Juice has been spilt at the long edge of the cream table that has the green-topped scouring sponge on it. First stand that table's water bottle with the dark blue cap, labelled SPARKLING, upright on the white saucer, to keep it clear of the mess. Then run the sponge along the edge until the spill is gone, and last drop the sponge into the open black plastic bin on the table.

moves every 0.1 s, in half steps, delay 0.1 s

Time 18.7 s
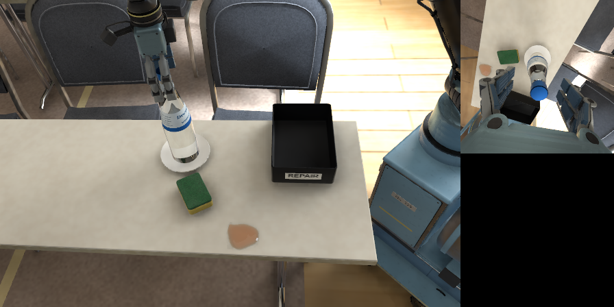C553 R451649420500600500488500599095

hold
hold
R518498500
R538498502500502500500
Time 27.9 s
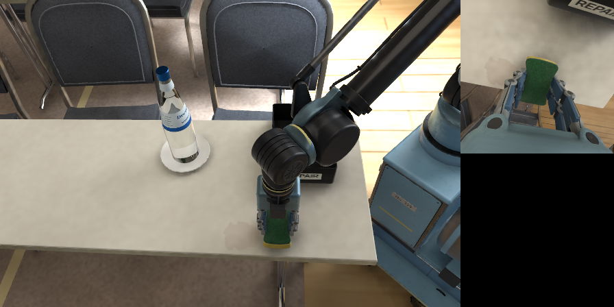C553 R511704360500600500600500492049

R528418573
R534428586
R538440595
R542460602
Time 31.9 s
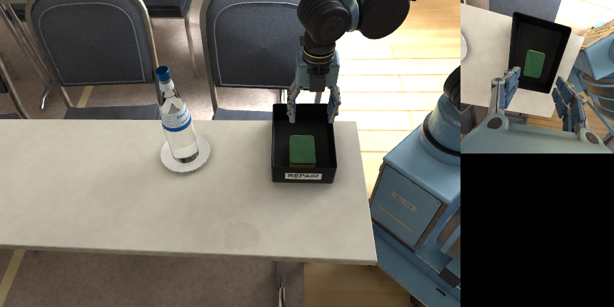C553 R534672413500600500600500492076

hold
hold
hold
hold
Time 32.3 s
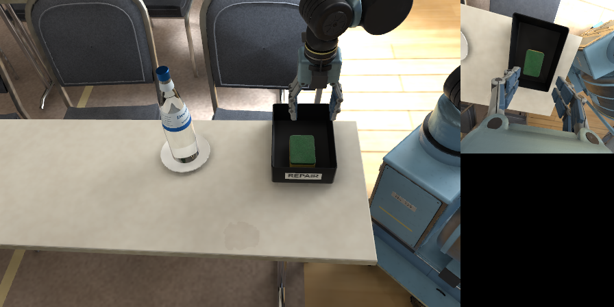C553 R535671413500600500600500492076

hold
hold
hold
hold
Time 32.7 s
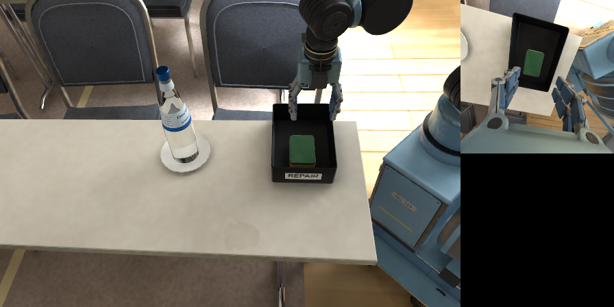C553 R535671413500600500600500492076

hold
hold
hold
hold
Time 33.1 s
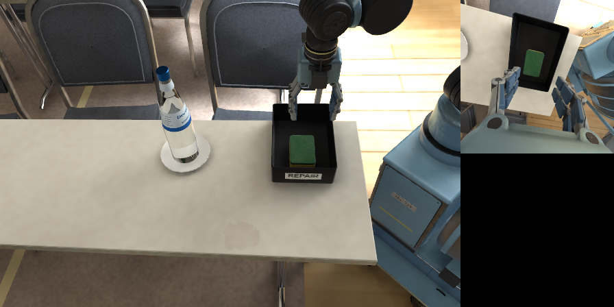C553 R535671413500600500600500492076

hold
hold
hold
hold
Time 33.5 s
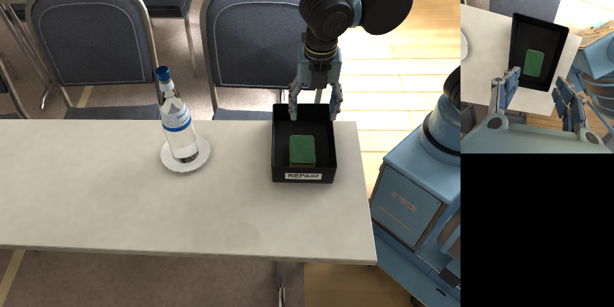C553 R535671413500600500600500492076

done
